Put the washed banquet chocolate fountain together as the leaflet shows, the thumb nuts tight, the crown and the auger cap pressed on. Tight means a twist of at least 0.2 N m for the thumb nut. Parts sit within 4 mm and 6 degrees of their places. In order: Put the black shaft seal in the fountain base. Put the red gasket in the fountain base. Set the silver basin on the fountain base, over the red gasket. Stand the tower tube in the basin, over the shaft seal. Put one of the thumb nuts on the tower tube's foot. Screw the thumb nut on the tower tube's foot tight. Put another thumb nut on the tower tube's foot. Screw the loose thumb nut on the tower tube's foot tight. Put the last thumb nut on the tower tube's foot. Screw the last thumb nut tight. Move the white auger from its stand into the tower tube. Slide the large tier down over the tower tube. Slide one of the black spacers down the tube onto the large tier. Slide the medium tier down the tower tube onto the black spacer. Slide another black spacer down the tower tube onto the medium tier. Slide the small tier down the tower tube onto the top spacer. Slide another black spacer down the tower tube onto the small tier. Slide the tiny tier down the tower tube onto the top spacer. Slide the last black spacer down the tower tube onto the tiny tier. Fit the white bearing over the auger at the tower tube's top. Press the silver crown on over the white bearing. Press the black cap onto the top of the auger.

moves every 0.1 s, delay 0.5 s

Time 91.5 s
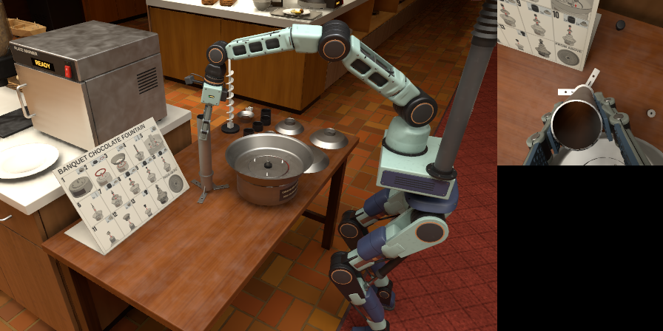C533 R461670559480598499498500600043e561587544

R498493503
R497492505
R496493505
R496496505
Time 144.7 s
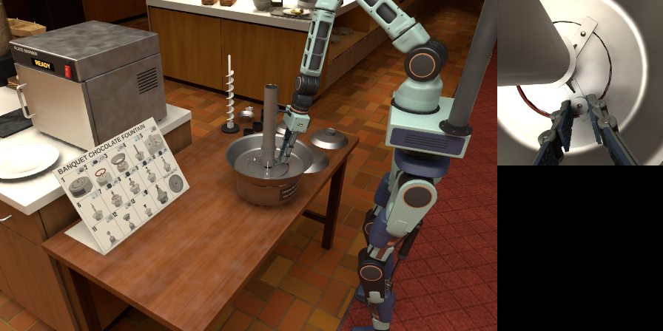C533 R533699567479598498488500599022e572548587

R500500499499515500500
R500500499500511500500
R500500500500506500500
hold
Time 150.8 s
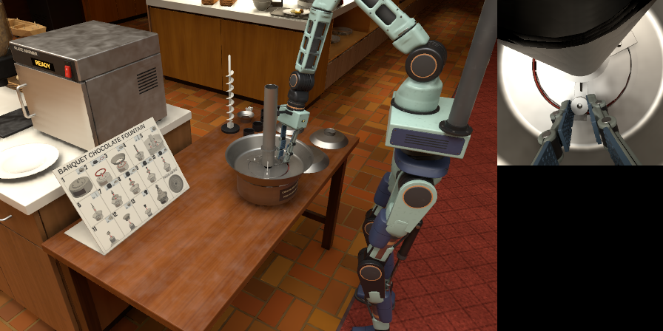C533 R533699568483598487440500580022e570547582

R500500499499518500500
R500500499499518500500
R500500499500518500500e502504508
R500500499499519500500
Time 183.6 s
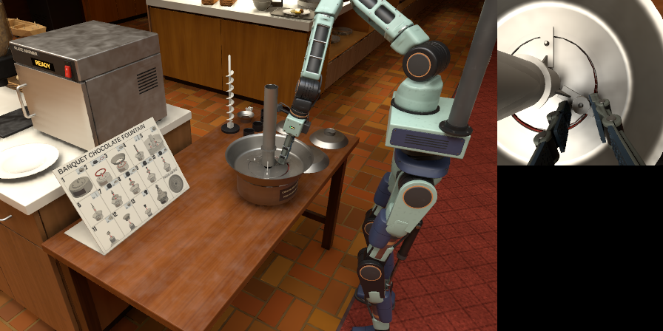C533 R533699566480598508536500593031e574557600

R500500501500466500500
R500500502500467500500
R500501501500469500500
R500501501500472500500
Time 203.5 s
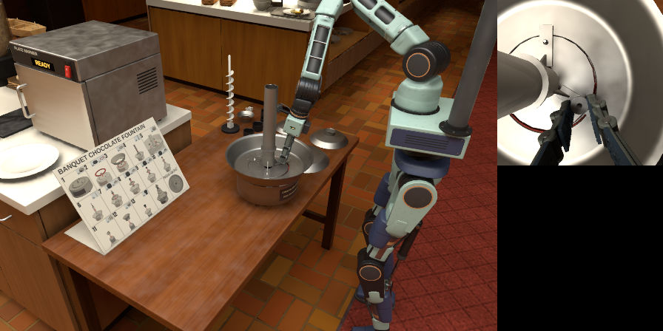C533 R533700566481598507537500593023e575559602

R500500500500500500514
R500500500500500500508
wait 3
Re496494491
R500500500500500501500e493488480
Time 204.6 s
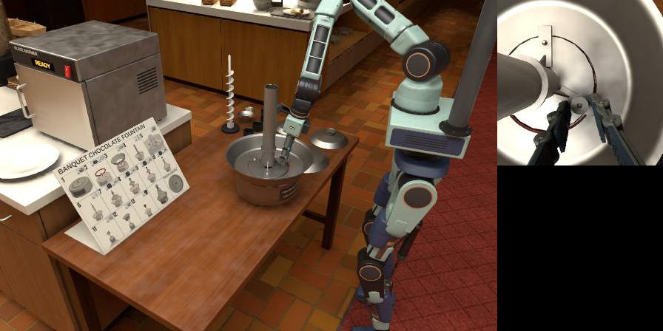C533 R533700566481598507537500593031e574558600

R498499502501480499500
R499499503500473499500
R500500502500468500500
R500500502500466500500
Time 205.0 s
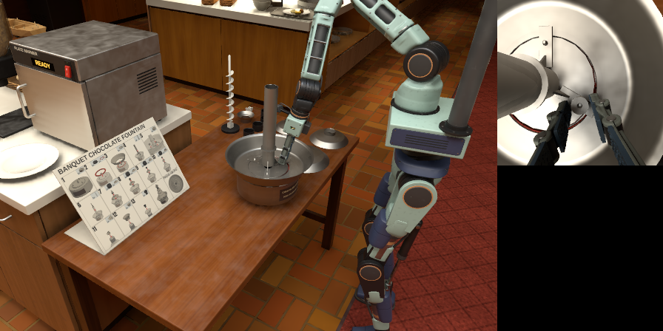C533 R533700566480598507536501593031e571552590

R500500502500466500500
R500500501500467500500
R499500501500467500500
R499500502500466500500
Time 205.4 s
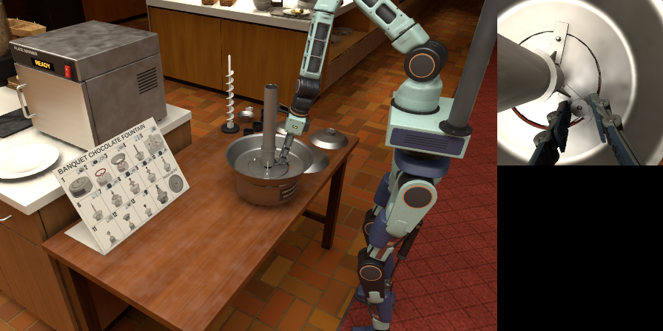C533 R533699567479598501504500600031e571549586

R499500501500466500500
R499500501500467500500e495502492
R499500501500470500500
R499500501500476500500
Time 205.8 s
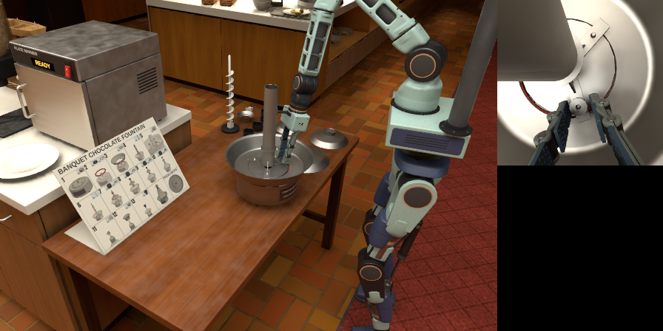C533 R533699568481598490454500589031e570548583

R499500501500483500500
hold
hold
hold
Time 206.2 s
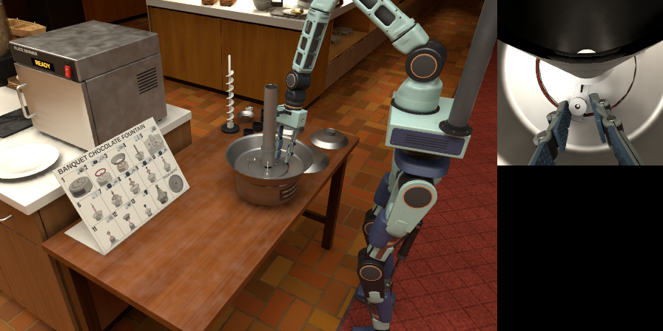C533 R533699569488598482416500555031e568549580

R500500500500500500487
hold
hold
hold
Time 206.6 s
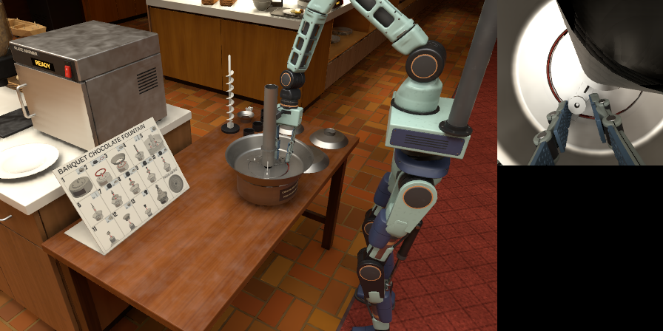C533 R533699569492598480407500537031e568549580

hold
hold
R497499501501508500500
R498499501501517500500
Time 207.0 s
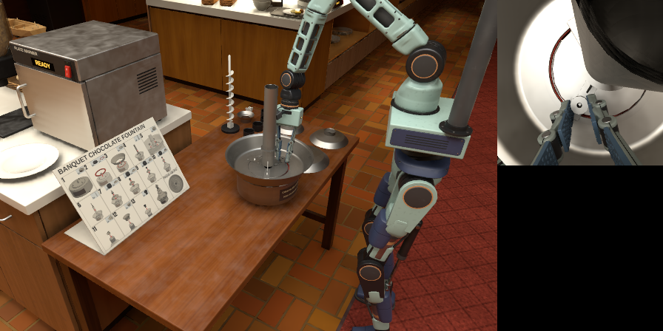C533 R533700569493598479407501536023e568549580

R498499501500526501500
R498499500500532501500
R498499500500534500500
R498500500500534500500
R498500500500535500500
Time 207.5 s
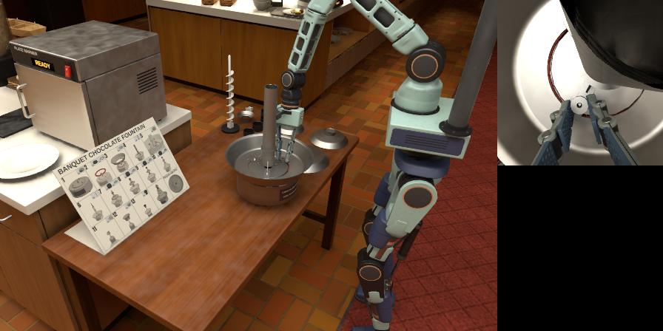C533 R533699568491598481412501547023e568549580

R497500500500535500500
R497500500500535500500e504504513
R497500500500535501500
R497500500499534501500
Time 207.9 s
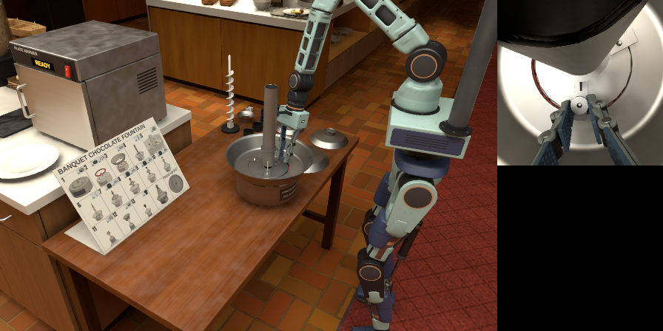C533 R534700568483598488444500583023e570547582

R496500500499533501500
R496500501500528501500
R496499501500521501500
R496499502500512501500
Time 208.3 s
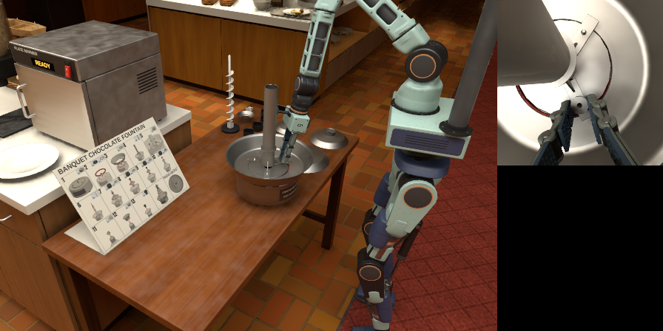C533 R533700567480598499493499600023e571549586

R497499502
hold
R497499502500501501500
R500500500500500500500
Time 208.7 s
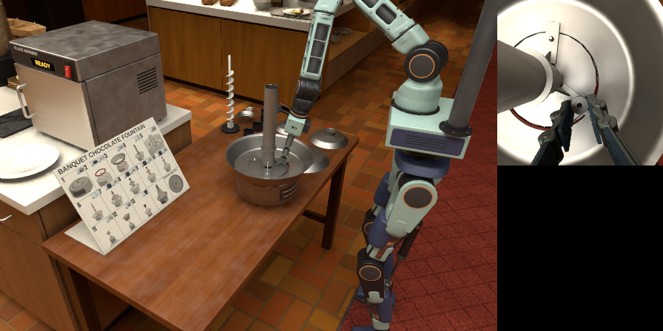C533 R533700566481598507533500594023e570551587

hold
hold
hold
R500500500500500500514
R500500500500500500508
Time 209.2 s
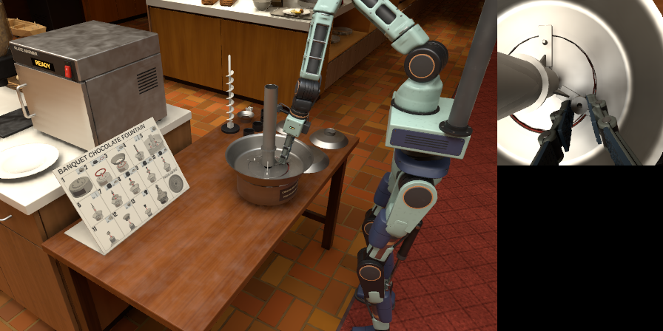C533 R533700566481598507536500593023e570551587

hold
hold
hold
R499500501500495501500
R497500502500486501500
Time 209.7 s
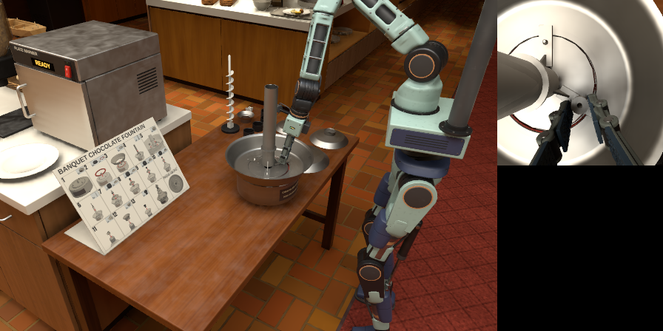C533 R533700566481598507536500593031e570551587

R498500503500477500500
R499499502500470500500
R500500502500467500500
R500500502500466500500
R499500501500467500500
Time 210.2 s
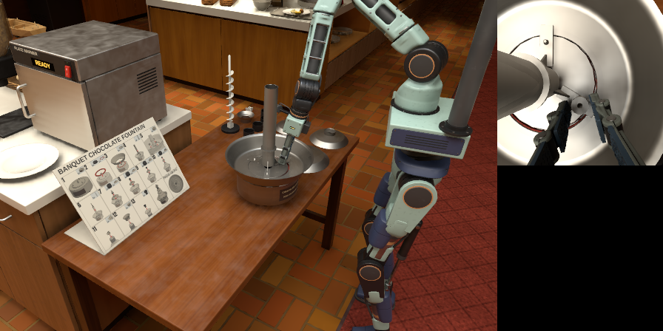C533 R533700566480598506530500595031e571551588

R499500501500467500500
R499500502500467500500
R499500502500466500500
R499500502500466500500e494502491
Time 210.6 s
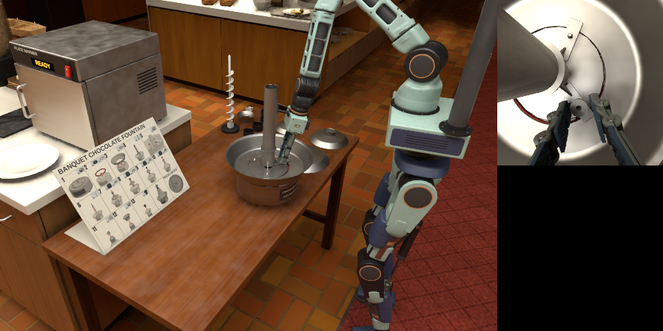C533 R533700567479598497485500599031e571548585

R498500502500467500500
R498500501501472500500
R498500502501478500500
R499500502501488501500
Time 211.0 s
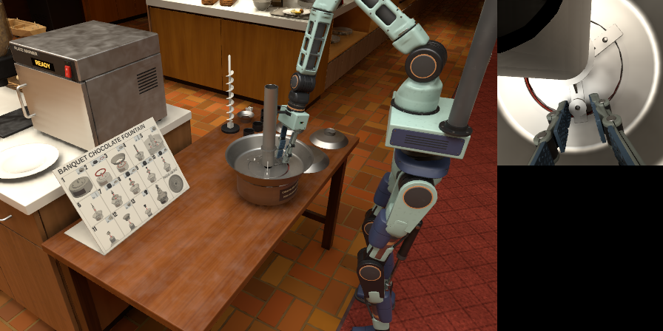C533 R533699568483598486439500579031e570548582

R499500501501496501500
hold
hold
R499500500500501500486
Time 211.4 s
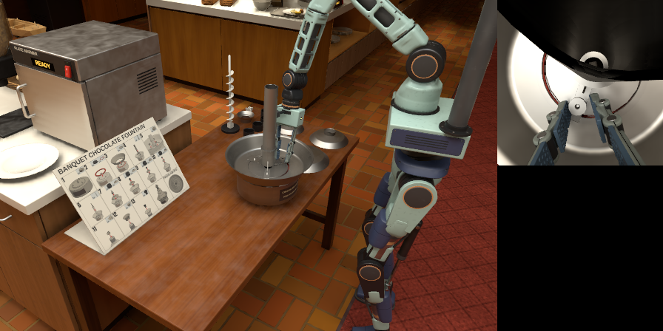C533 R533699569492598480410501543031e567549579

hold
hold
hold
R496500501
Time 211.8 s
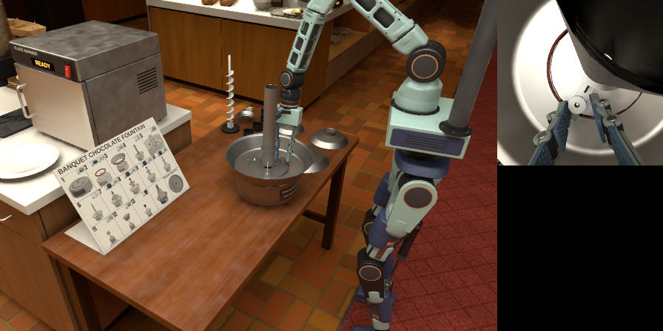C533 R533699569493598480407500536031e567549579

hold
hold
R496500501500500501504
hold
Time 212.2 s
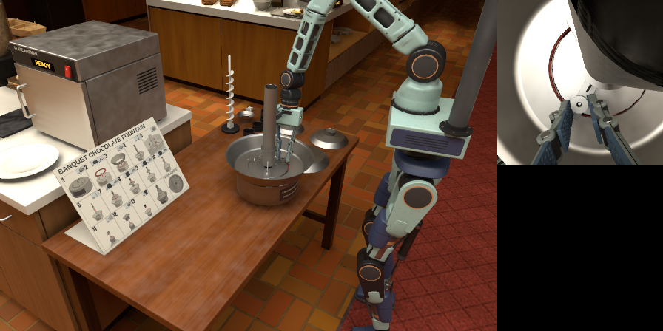C533 R533699569493598480407501536024e567549579

hold
R496500501501501501500
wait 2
R496500501500509501500
R496500501500518501500
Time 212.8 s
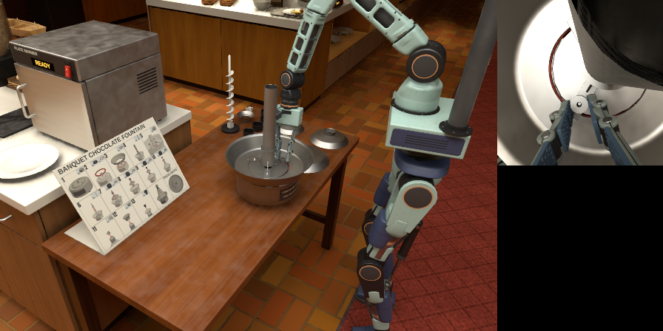C533 R533699569494598479407501536024e567549579

R497500501500525501500
R497500500501531501500
R497500500501535501500
R496500500500535500500
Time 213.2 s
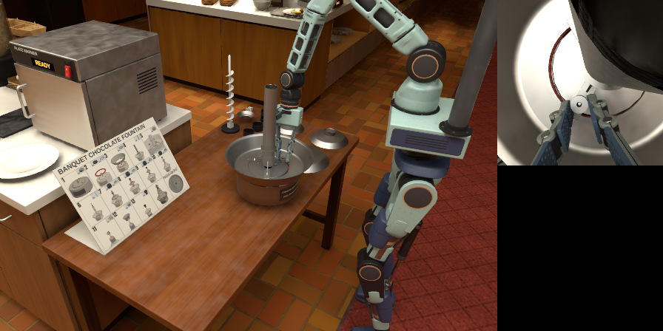C533 R533699569493598480409501541024e567549579

R496500500499535500500
R496500500500535501500
R496500501500535501500e506505517
R497500502499535500500
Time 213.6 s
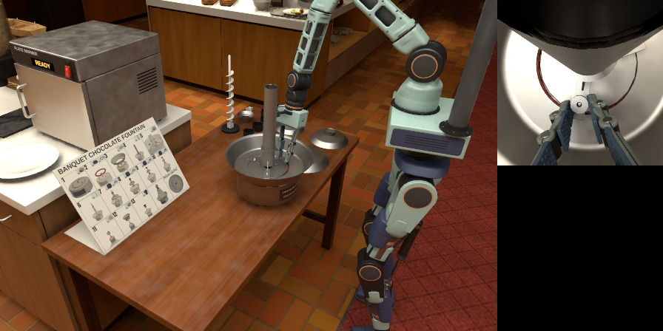C533 R534700568484598486434500575024e570548581

R498500502500535500500e502507514
R498500501500534501500
R498500501500529501500
R498500501500522501500
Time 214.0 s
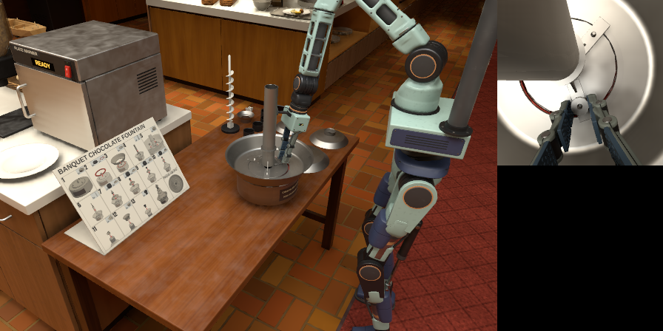C533 R533700567479598495479500598023e571548585

R498500502500512501500
hold
hold
R500500500500500500500
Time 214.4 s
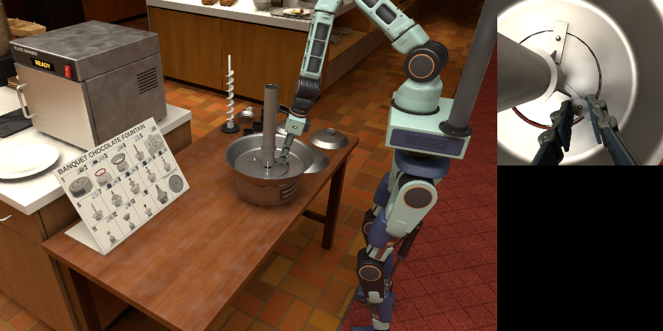C533 R532700566480598506526500596023e571551588

hold
hold
hold
R500500500500500500514
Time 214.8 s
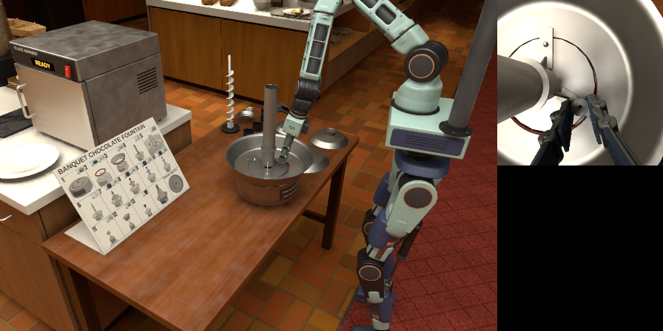C533 R532700566480598507536500593023e571551589

R500500500500500500508
hold
hold
R500500500
R499500501500495500500
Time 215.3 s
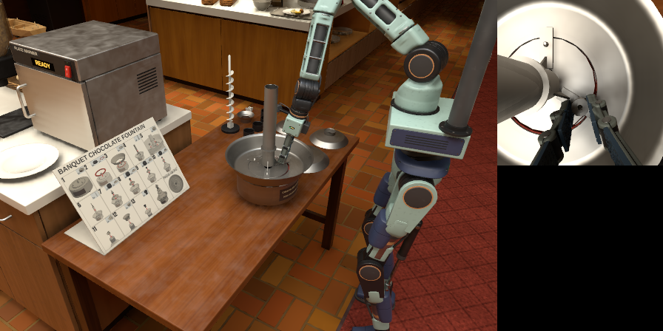C533 R532700566480598507536500593024e571551589

R499500502500487500500
R499500502500477500500
R500500502500470500500
R500500502500467500500
R500500502500466500500
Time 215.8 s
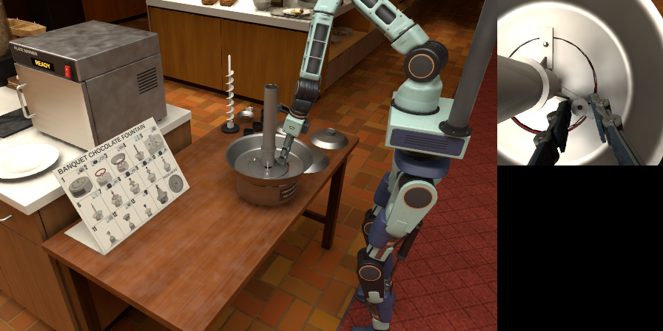C533 R532700566480598507535500594031e571551588

R500500502500466500500
R501500502500466500500
R500500502501466500500
R500500502501466500500
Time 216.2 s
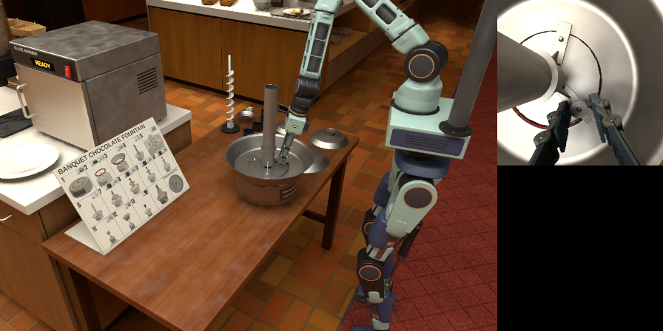C533 R532700567479598500499500600031e572549587

R499500502501467500500e493502488
R499500502501468500500
R498500501501472500500
R499500501501478500500
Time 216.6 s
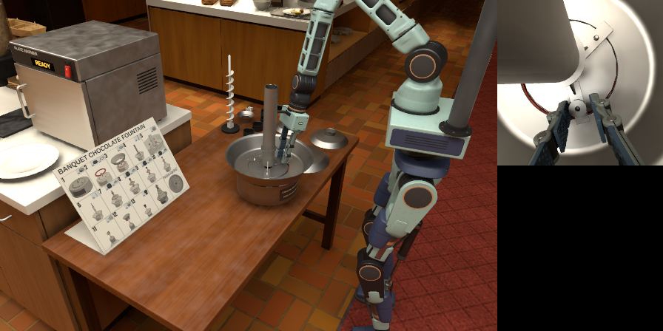C533 R533700568481598488449501586031e570548583

R499500501501488500500
R499500500500496500500
hold
hold
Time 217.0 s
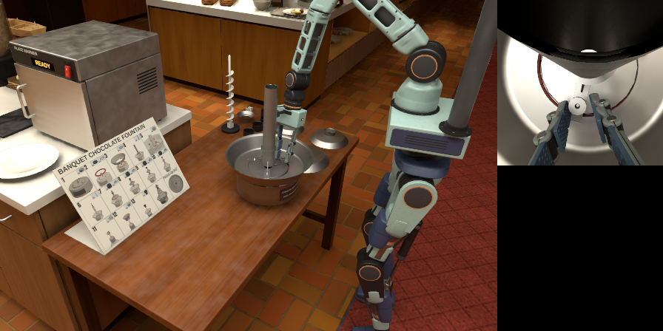C533 R533699569489598481414500551031e568549579

R500500500500501500487
hold
hold
R497500501501500501500
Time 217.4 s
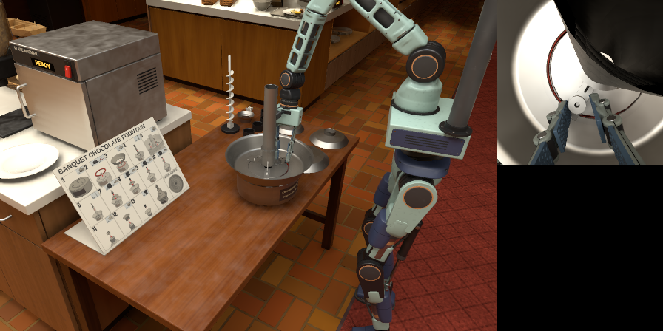C533 R533699569493598480407501536031e567549579

hold
hold
R497500501500508501500
R497500501500517501500
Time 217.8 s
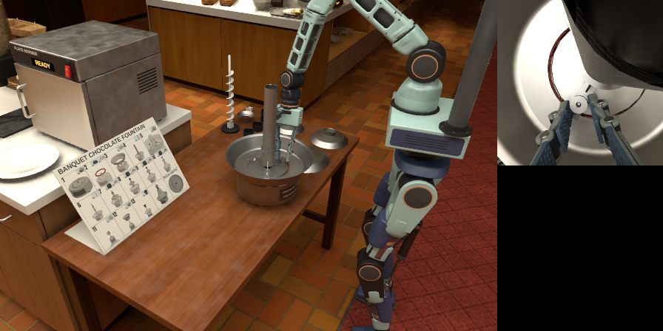C533 R533700569493598479407501537024e567549579

R498500501500526501500
R498500500500532500500
R497500500500534500500
R497500500500535500500
